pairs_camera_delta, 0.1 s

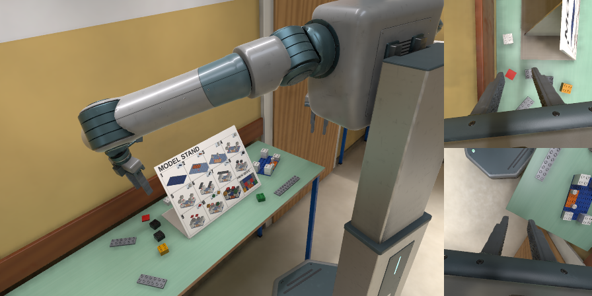R 431 -78 1301, 8 85 52, -89 -17 41, 39. L -300 153 1112, 24 70 67, 79 25 -55, 56. Base. Camera 853, -8 -85 -52

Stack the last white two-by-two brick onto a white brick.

R: position x=+0 y=+1 z=+0 rotation rx=-0.1 ry=+0.0 rz=+0.0 grip=-1 | L: position x=+6 y=+56 z=+31 rotation rx=+0.0 ry=-0.4 rz=+0.3 | base forward=+0 left=+0 turn_left=+0.0
